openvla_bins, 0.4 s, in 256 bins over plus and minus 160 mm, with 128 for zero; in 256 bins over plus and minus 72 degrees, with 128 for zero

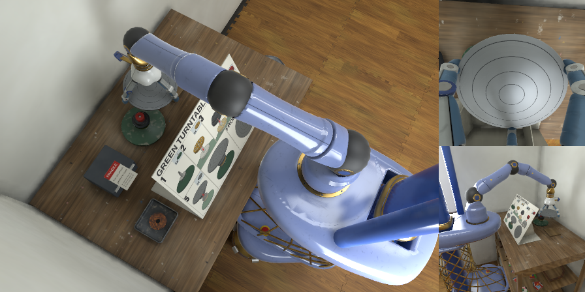R -216 -187 1208, -4 30 95, 83 -52 20, 142, tips 0 -90 141, 78 45 140, -77 45 141. Base. Camera 1231, 4 -31 -95

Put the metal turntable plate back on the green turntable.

104 177 113 128 128 128 255 128 128 128 128 128 128 128 128 128 128 128 128
